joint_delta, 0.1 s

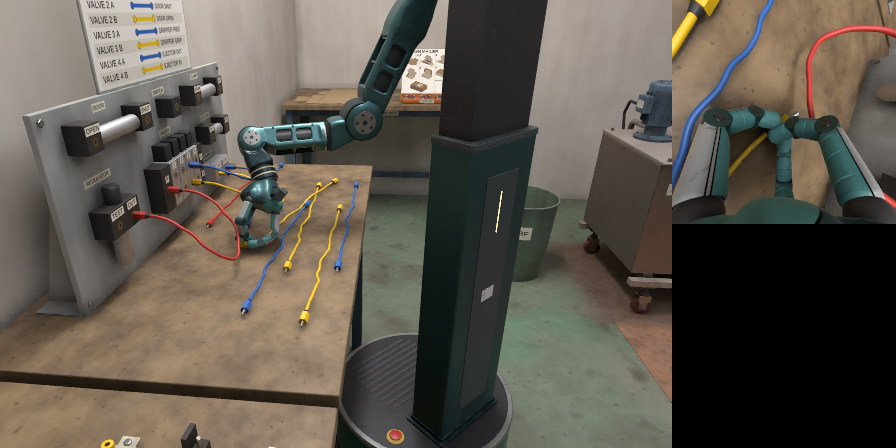R joints -62 18 70 36 -102 2, 165 455 821, -24 63 -74, 68 65 34, 9, tips 0 -13 139, -8 -5 128, -14 8 139. Torso joints 735. Base. Camera -690 864 1290, 71 -56 -42, -62 -78 -2

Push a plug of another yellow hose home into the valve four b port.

R499503477498517490491t500511492i503502503m511494492 B500500500
